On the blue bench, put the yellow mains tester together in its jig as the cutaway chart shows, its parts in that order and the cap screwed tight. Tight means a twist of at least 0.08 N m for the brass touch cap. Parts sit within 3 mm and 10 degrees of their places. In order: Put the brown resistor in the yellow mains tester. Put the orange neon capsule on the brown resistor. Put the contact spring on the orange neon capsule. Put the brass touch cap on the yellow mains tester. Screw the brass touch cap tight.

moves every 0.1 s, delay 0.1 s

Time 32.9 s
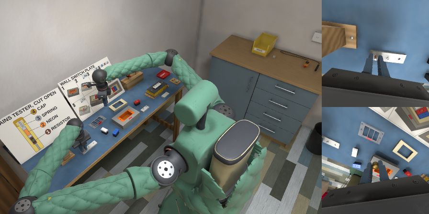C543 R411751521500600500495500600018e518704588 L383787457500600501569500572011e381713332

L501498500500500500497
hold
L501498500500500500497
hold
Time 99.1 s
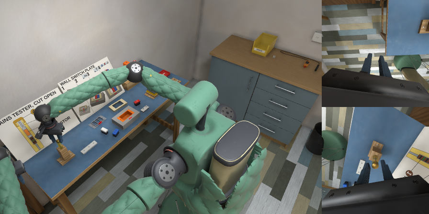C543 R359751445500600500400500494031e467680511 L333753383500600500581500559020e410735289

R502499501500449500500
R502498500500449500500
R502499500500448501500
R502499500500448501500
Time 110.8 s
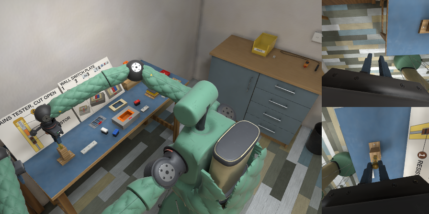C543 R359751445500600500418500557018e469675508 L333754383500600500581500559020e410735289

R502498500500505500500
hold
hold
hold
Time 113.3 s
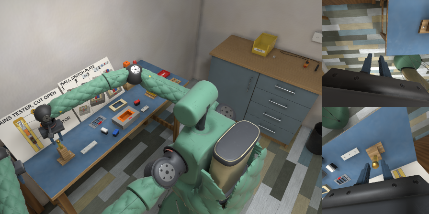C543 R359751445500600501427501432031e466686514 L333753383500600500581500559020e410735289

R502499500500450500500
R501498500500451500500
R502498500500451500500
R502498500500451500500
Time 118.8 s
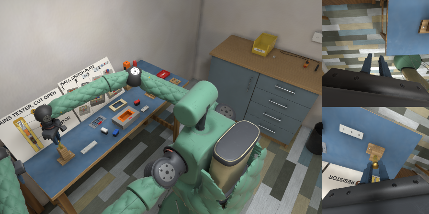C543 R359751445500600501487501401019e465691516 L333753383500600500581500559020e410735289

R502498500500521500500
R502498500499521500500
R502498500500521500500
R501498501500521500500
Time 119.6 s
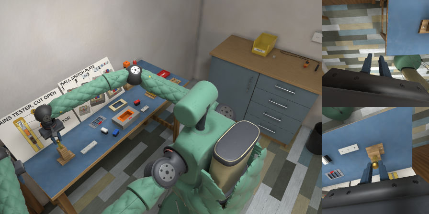C543 R359751445500600501434500425019e466687515 L333753383500600500581500559020e410735289

hold
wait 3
R502498500500500500490
hold
hold
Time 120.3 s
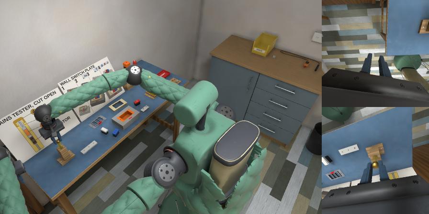C543 R359751445500600501434500425019e466687515 L333753383500600500581500559020e410735289

hold
hold
R502498500500506500500
R502498500500513500500
R502498500500515500500
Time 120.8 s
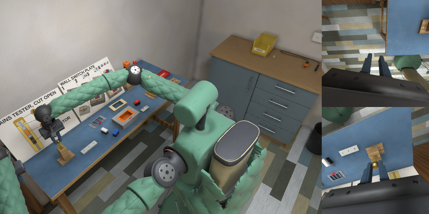C543 R359751445500600500429500429018e466687515 L333753383500600500581500559020e410735289

R501498500500515500500
R501498500500515500500
R501498500500515500500
R501498500500515500500
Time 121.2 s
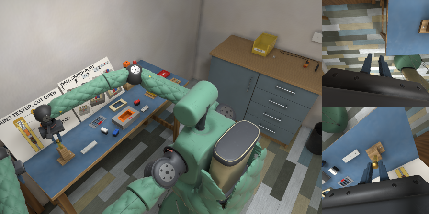C543 R359751445500600500415501447018e466686514 L333753383500600500581500559020e410735289

R501498500500514501500
R502498500500515501500
R502498500500514500500
R501498500500509500500
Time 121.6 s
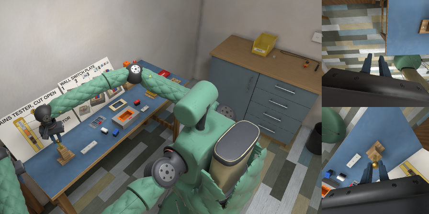C543 R359751445500600500406500467018e466684513 L333754383500600500581500559020e410735289

hold
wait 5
R501498500500500500518
hold
hold
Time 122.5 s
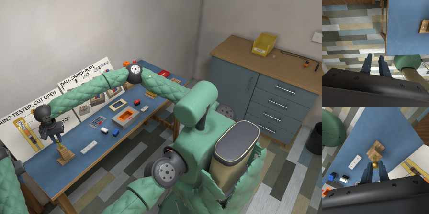C543 R359751445501600501404501472018e466684512 L333753383500600500581500559020e410735289

R502498500
hold
hold
hold
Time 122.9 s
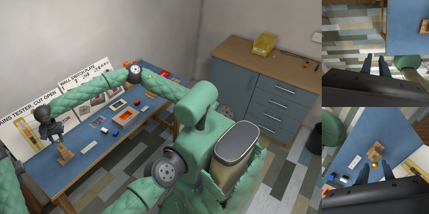C543 R359751444501600501404501472036e466684512 L333754383500600500581500559020e410735289

hold
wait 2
R502491500
R501484500
R501479500
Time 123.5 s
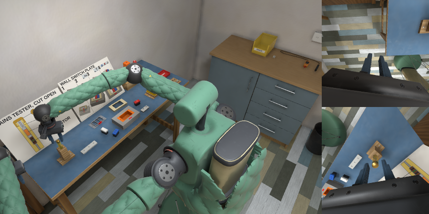C543 R359749445501600501404501472036e467683512 L333754383500600500581500559020e410735289

R502477500
R505475503
R508473507500500501513
R512473514
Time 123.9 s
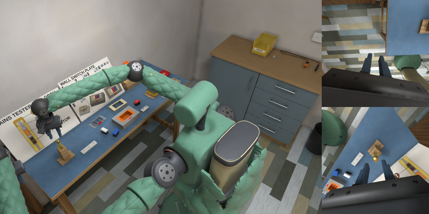C543 R359739445500600501404501472036e468679512 L333754383500600500581500559020e410735289

R517474519500500500528
R519476523
R519480523500500500518
R519483524 L501498500
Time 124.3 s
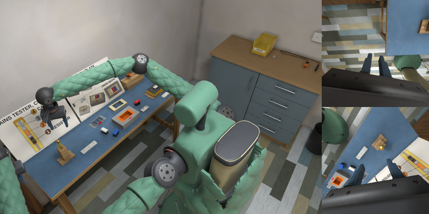C543 R366729454500600501404500472074e474672520 L334753383500600500581500559020e410735289

R519485523500500499515
R520487522e510495515
R520489521500500500516
R518491520
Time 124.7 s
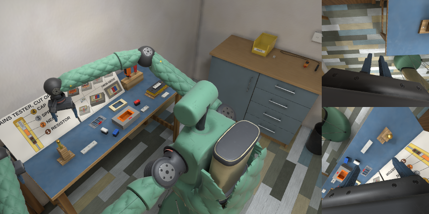C543 R374724464500600501404500472104e482667530 L333753383500600500581500559020e410735289

R517493520
R515494517
R513495513
R508497507
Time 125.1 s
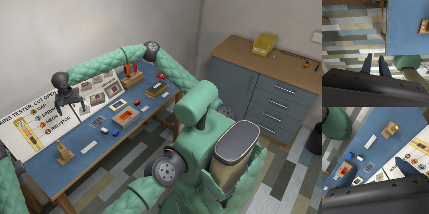C543 R380721472500600501404500472110e489664539 L333753383500600500581500559020e410735289

hold
hold
hold
hold
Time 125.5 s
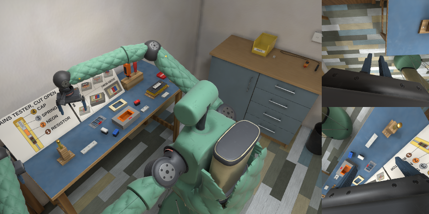C543 R381721473500600501404500472110e490664540 L333754383500600500581500559020e410735289

hold
hold
hold
hold
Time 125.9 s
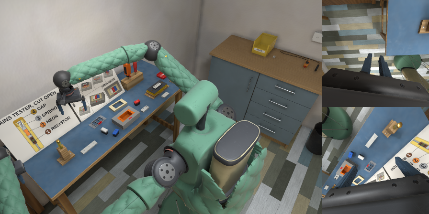C543 R381721473500600501404500472110e490664540 L333753383500600500581500559020e410735289

hold
hold
hold
hold
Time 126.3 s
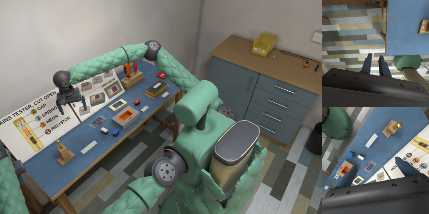C543 R381721473500600501404500472110e490664540 L333753383500600500581500559020e410735289

done
